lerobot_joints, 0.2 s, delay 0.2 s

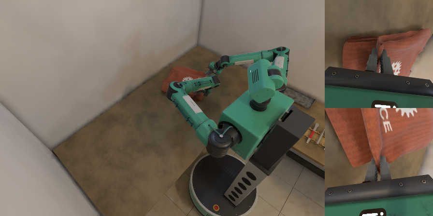R joints 85 71 -102 108 -111 41 -68, 621 -375 82, 52 22 -83, 76 33 56, 7. L joints 90 -10 -109 88 62 -91 36, 540 -146 81, 52 22 -82, 76 32 57, 8. Torso joints 620. Base. Camera -111 734 1242, 48 -39 -78, -66 -75 -3
{"right_j1.pos": 84.8, "right_j2.pos": 70.9, "right_j3.pos": -102.5, "right_j4.pos": 107.9, "right_j5.pos": -110.5, "right_j6.pos": 41.4, "right_j7.pos": -67.6, "right_grip.pos": 7, "left_j1.pos": 90.2, "left_j2.pos": -10.3, "left_j3.pos": -108.9, "left_j4.pos": 88.5, "left_j5.pos": 61.5, "left_j6.pos": -90.8, "left_j7.pos": 36.2, "left_grip.pos": 7, "t1.pos": 620.0, "forward.pos": 0.0, "left.pos": 0.0, "turn_left.pos": 0.0}

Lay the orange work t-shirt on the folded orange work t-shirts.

{"right_j1.pos": 83.9, "right_j2.pos": 71.9, "right_j3.pos": -102.8, "right_j4.pos": 108.6, "right_j5.pos": -111.3, "right_j6.pos": 40.9, "right_j7.pos": -67.6, "right_grip.pos": 4, "left_j1.pos": 89.2, "left_j2.pos": -10.9, "left_j3.pos": -109.2, "left_j4.pos": 88.7, "left_j5.pos": 61.3, "left_j6.pos": -90.9, "left_j7.pos": 37.2, "left_grip.pos": 5, "t1.pos": 620.0, "forward.pos": 0.0, "left.pos": 0.0, "turn_left.pos": 0.0}
